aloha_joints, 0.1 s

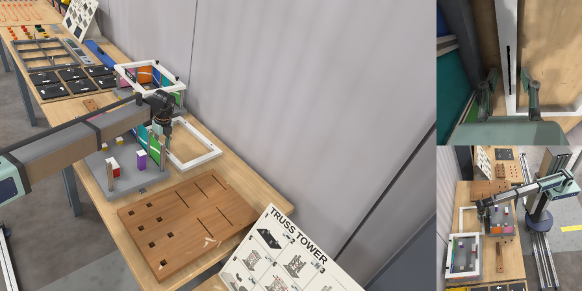R joints 83 88 201 201 0 -88 -74, 157 -855 -4, 0 0 -100, -15 -99 0, 46. Torso joints 604. Base. Camera -575 -186 805, 44 -66 -61, -75 -64 15
[1.447, 1.542, 0.201, 0.201, 0.003, -1.543, -1.298, 0.48, 0.604, 0.000, 0.000, 0.000]

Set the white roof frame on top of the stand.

[1.447, 1.539, 0.201, 0.201, 0.003, -1.539, -1.298, 0.48, 0.604, 0.000, 0.000, 0.000]
